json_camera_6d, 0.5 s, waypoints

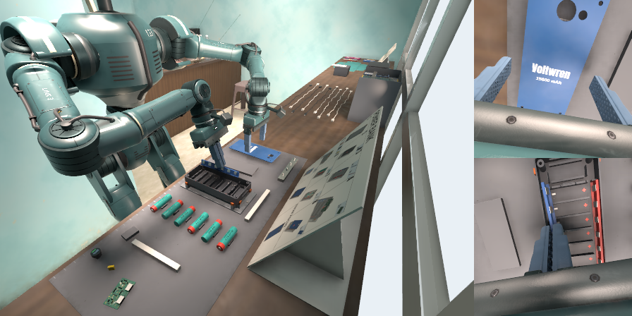R -49 13 671, 28 88 38, -47 47 -75, 2. L 69 -58 861, -1 84 55, -55 45 -70, 100. Base. Camera 462, 2 -84 -54
{"right": {"position": [-0.049, 0.013, 0.671], "rotation": [0.840, -0.028, -0.542, -0.467, 0.472, -0.748], "gripper": 0.002}, "left": {"position": [0.069, -0.058, 0.861], "rotation": [0.832, 0.312, -0.458, -0.554, 0.449, -0.701], "gripper": 0.100}, "base": [0.000, 0.000, 0.000]}

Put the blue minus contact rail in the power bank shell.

{"right": {"position": [-0.046, 0.008, 0.680], "rotation": [0.807, -0.008, -0.590, -0.520, 0.461, -0.719], "gripper": 0.000}, "left": {"position": [0.068, -0.057, 0.860], "rotation": [0.831, 0.314, -0.459, -0.556, 0.453, -0.697], "gripper": 0.100}, "base": [-0.001, 0.000, 0.000]}
